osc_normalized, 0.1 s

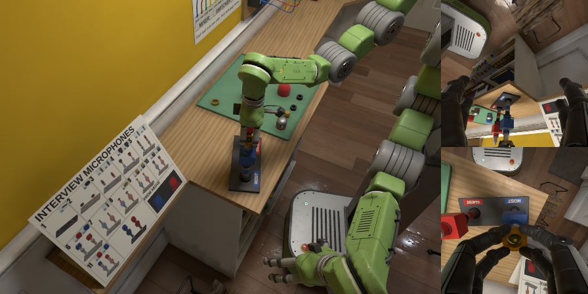R 474 169 224, 0 0 -100, -8 100 0, 10, tips 19 -12 146, 18 14 145, -18 14 145, -18 -15 146. L 304 503 181, 26 -43 -87, 85 52 0, 126, tips 18 74 147, 18 -74 147, -18 -74 147, -18 74 147. Base. Camera 435 830 946, 12 -64 -76, -98 -20 0

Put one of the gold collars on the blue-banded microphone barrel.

[-0.002, -0.001, 0.001, 0.000, 0.000, 0.000, 1.00, 0.000, 0.000, 0.000, 0.000, 0.000, 0.000, 0.000, 0.000, 0.000, 0.000, 0.000, 0.000, 0.000, 0.000, 0.000, 0.000, 0.000, 0.000, -1.00, 0.000, 0.000, 0.000, 0.000, 0.000, 0.000, 0.000, 0.000, 0.000, 0.000, 0.000, 0.000, 0.000, 0.000, 0.000]
